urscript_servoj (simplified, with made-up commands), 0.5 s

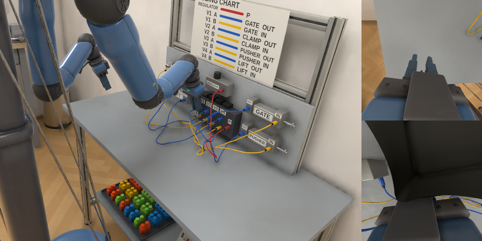R joints -25 29 71 -8 -81 25, 630 11 111, 34 0 -94, 0 -100 0, 11. L joints 38 -8 122 15 -100 -45, 385 380 128, 34 -7 -94, -19 -98 0, 25. Torso joints 763. Base. Camera -245 -858 702, 59 65 -48, 77 -64 8
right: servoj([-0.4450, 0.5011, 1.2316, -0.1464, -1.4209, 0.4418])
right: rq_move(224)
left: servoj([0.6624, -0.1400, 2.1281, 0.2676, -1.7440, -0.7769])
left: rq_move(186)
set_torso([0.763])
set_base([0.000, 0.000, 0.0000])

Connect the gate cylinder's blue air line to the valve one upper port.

right: servoj([-0.4326, 0.5462, 1.1512, -0.1436, -1.3827, 0.4350])
right: rq_move(255)
left: servoj([0.6571, -0.1345, 2.1202, 0.2648, -1.7428, -0.7728])
